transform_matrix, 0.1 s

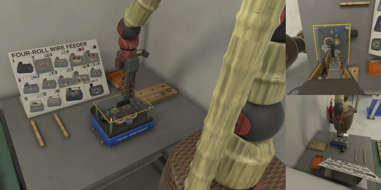R 516 97 183, 0 0 -100, 99 13 0, 25. Base. Camera -198 441 726, 71 -42 -57, -46 -88 8
matrix: -0.130 0.992 0.001 0.516 0.992 0.130 -0.001 0.097 -0.001 0.001 -1.000 0.183; gripper: 0.025
base: 0.000 0.000 0.000

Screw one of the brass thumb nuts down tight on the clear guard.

matrix: -0.156 0.988 0.000 0.535 0.988 0.156 -0.002 0.058 -0.002 0.000 -1.000 0.187; gripper: 0.050
